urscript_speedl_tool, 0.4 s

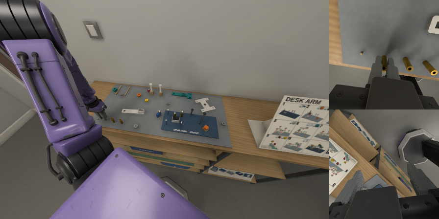R 468 313 21, 0 100 0, -64 0 -77, 94. L -381 563 387, 0 100 0, 99 0 -17, 13. Base. Head 34 52. Camera 615, 0 78 62, 100 0 0

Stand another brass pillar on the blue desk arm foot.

speedl(in_tool([0.000, 0.000, 0.000, 0.00, 0.00, 0.00]), a=5) # right
rq_move(0) # right
speedl(in_tool([-0.003, 0.000, -0.047, 0.00, 0.00, 0.00]), a=5) # left
rq_move(255) # left
set_base([0.000, 0.000, 0.000])
set_head([0.00, 0.00])
